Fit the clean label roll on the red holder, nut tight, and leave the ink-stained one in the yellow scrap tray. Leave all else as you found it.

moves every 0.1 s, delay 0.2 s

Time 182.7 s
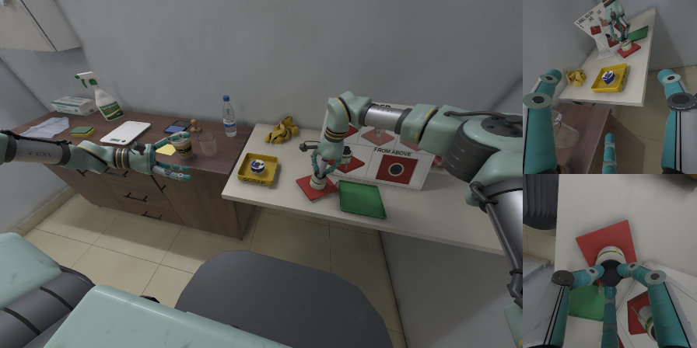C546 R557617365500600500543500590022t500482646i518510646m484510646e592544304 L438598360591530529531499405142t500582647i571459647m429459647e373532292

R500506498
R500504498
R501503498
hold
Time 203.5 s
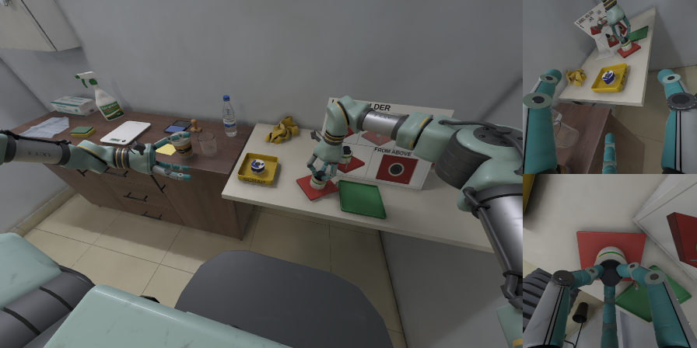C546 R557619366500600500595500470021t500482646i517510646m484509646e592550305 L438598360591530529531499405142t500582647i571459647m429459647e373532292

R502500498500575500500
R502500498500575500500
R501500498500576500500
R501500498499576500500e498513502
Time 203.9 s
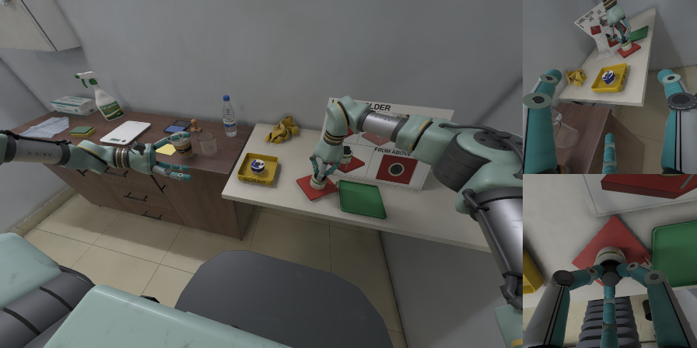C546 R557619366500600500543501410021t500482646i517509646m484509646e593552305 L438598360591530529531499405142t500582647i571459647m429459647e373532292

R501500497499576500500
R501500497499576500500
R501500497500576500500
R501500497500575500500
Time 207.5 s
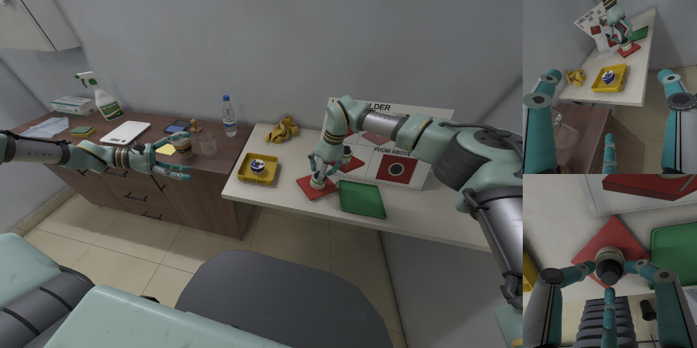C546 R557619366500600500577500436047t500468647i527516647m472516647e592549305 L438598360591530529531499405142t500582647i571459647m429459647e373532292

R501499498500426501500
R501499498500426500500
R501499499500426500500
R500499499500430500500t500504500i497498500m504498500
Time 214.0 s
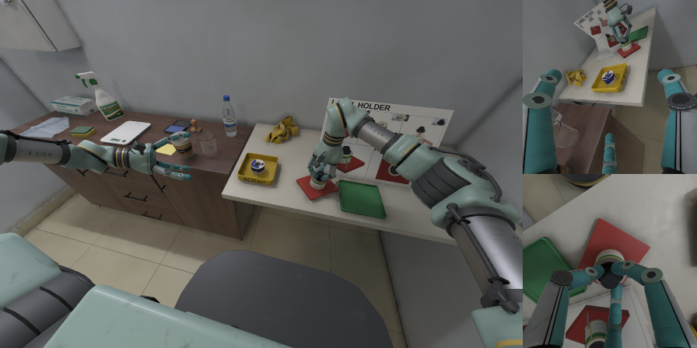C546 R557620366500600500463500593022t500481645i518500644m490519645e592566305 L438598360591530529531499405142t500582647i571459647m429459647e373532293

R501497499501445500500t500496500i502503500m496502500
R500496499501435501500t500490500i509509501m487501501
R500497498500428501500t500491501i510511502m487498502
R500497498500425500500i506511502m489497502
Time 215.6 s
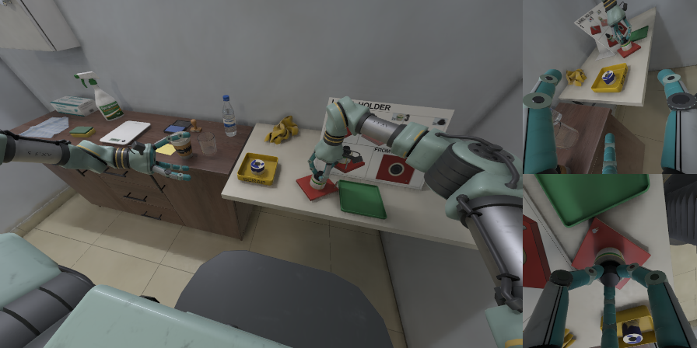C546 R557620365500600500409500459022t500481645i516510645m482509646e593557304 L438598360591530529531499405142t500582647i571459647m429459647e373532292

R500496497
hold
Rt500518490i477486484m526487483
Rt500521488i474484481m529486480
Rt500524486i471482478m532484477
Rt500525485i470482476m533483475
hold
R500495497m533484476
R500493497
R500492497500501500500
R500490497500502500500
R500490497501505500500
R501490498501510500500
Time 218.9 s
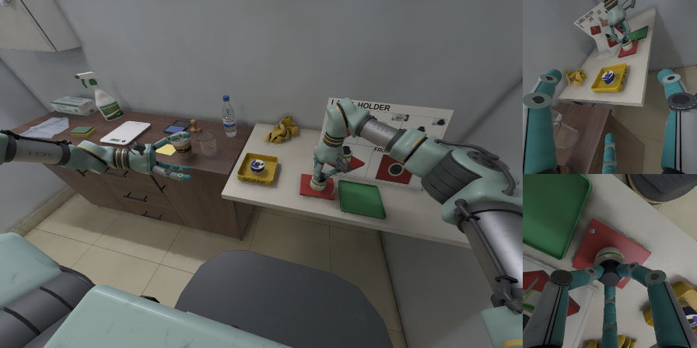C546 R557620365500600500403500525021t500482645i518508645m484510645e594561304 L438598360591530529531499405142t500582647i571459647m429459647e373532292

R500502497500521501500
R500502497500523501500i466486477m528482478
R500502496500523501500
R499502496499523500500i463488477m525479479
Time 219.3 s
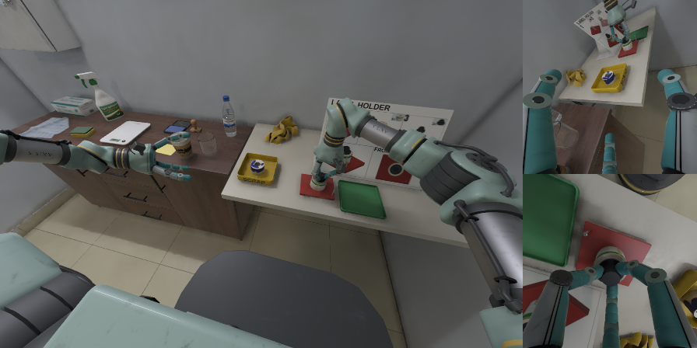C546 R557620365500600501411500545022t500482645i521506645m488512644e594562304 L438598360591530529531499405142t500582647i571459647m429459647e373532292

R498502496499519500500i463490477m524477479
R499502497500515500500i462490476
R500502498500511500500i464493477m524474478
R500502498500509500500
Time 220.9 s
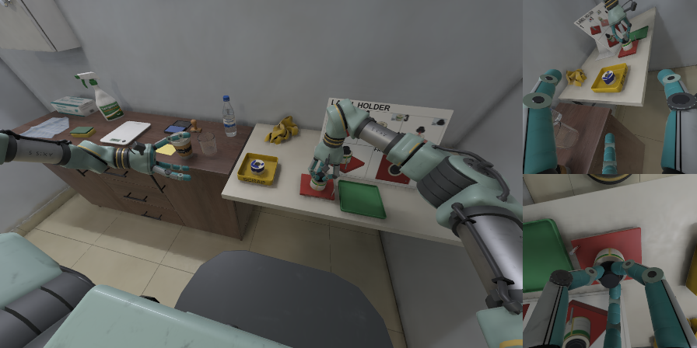C546 R557620364500600500438500579020t500482644i518501644m489516644e594565304 L438598360591530529531499405142t500582647i571459647m429459647e373532293

R501499499500500500500t502524485i461508479m517460474
Rt502524485
Rt502524485
Rt502525485
R501499499t502521488i465504481m520465476
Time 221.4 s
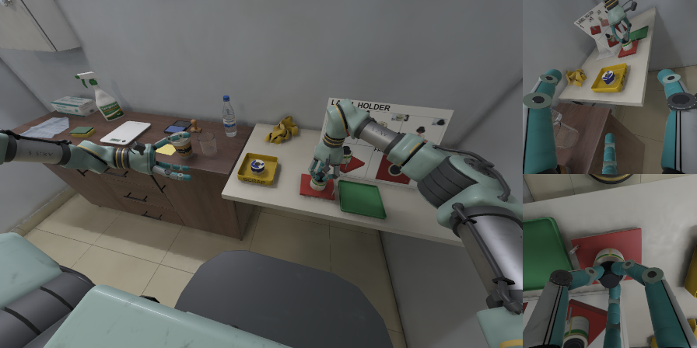C546 R557620364500600501437500578020t500482644i517501644m488516644e594564304 L438598360591530529531499405142t500582647i571459647m429459647e373532293

Rt501509496i484500494m512485492
Rt500499500i501500500m500500501
Rt500498500i501501500m498501500
Rt500498500i502503500m497501500
Rt500497500i502503500m496501500
Rt500488501i510510501m487504501
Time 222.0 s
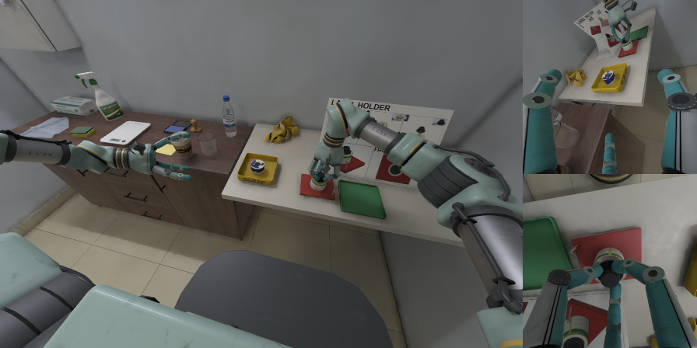C546 R557620364500600501438500578026t500479645i520501644m487518645e594564304 L438598360591530529531499405142t500582647i571459647m429459647e373531293

Rt500483501i515517502m480507501
Rt500487501i511514502m478507501
Ri505509501m488500501
Rm497497501
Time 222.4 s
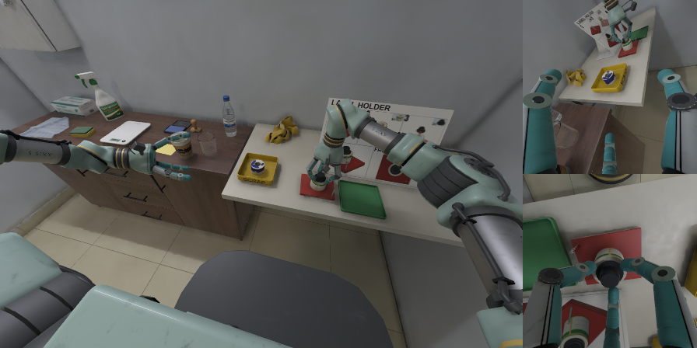C546 R557620364500600500438500578056t500464646i532515646m470523646e594564304 L438598360591530529531499405142t500582647i571459647m429459647e373531292

R501496498
R501492499500501500500m502498500
R501484498501500500500i500501500
R501477497501499500500
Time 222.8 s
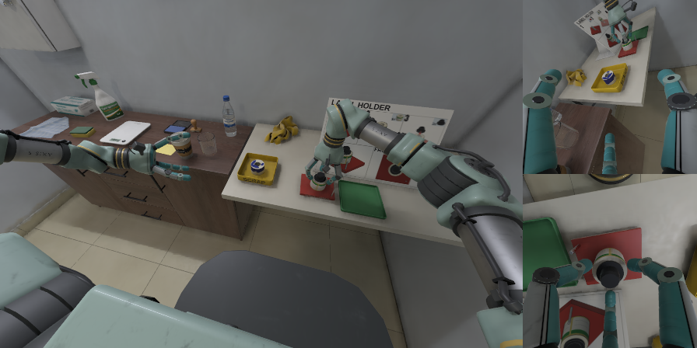C546 R557620364500600500438500579059t500462646i533518646m467520647e594564304 L438598360591530529531499405142t500582647i571459647m429459647e373531292

R500471494504494499500m500499500
R500467490506490497500
R500467484511483495500
R501468479515478493500
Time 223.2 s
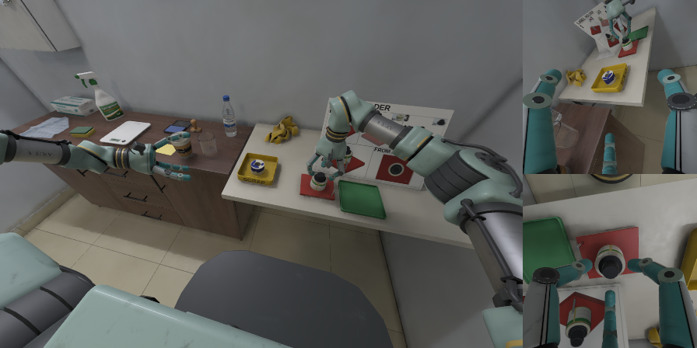C546 R557612363501600504435498576059t500462646i532519646m467519647e596559303 L438598360591530529531499405142t500582647i571459647m429459647e373531292

R500471475518473492500
R500472473519471491500
R500473472519469491500
R500474472520469491500
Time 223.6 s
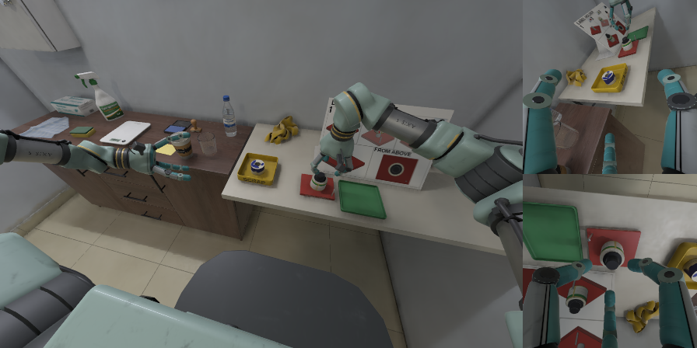C546 R557603357506597522417493555059t500462646i532519646m467519647e606555297 L438598360591530529530499405142t500582647i571459647m429459647e373532293

R500476474519471492500
R500478477517474493500
R500482482513480494500
R501487486509485496500
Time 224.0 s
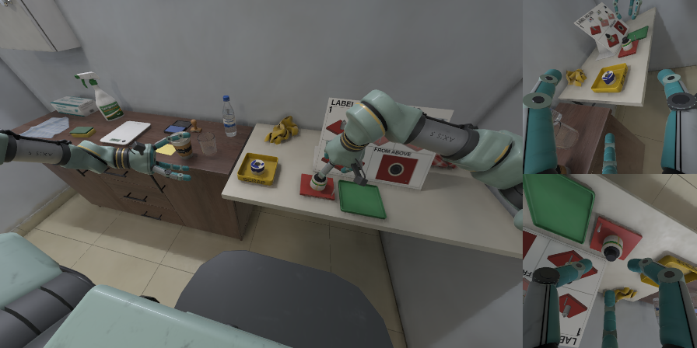C546 R556595350504590544403493524059t500462646i532519646m467519647e615551290 L438598360591530529530499405142t500582647i571459647m429459647e373532293

R501492491506491497500
hold
hold
hold
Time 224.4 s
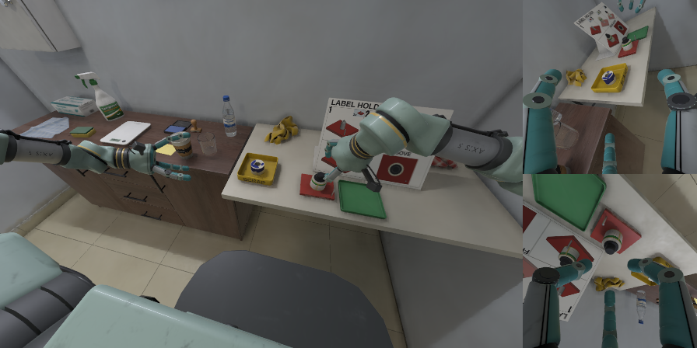C546 R556592347501585552401495510059t500462646i532519646m467519647e619551287 L438598360591530529531499405142t500582647i571459647m429459647e373532293

hold
hold
hold
R501500499
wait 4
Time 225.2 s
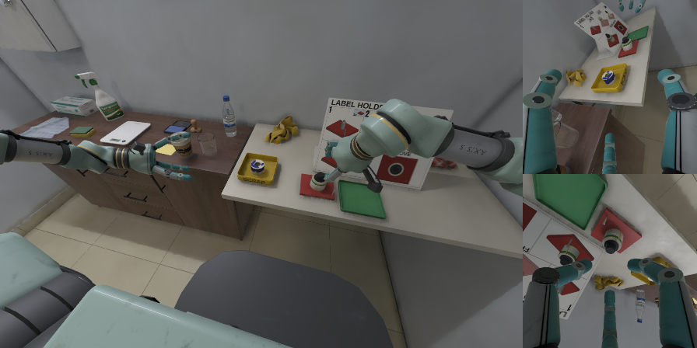C546 R556592347502585552401496510059t500462646i532519646m467519647e619551287 L438598360591530529531499405142t500582647i571459647m429459647e373532293

hold
hold
hold
hold
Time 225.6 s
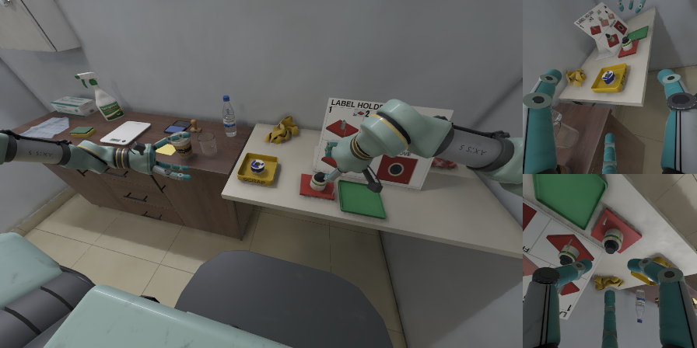C546 R556592347502585552401496510059t500462646i532519646m467519647e619551287 L438598360591530529531499405142t500582647i571459647m429459647e373532293

hold
hold
hold
hold
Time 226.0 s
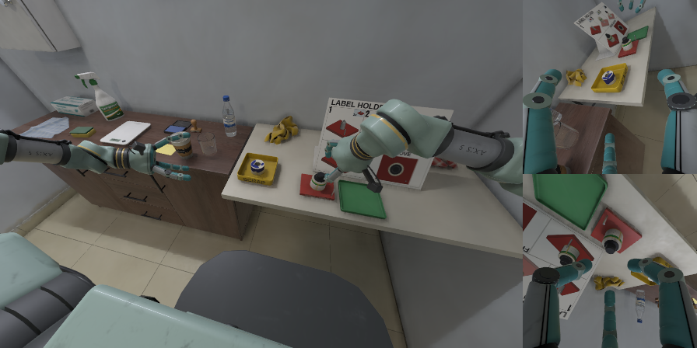C546 R556592347502585552401496510059t500462646i532519646m467519647e619551287 L438598360591530529531499405142t500582647i571459647m429459647e373532293

done
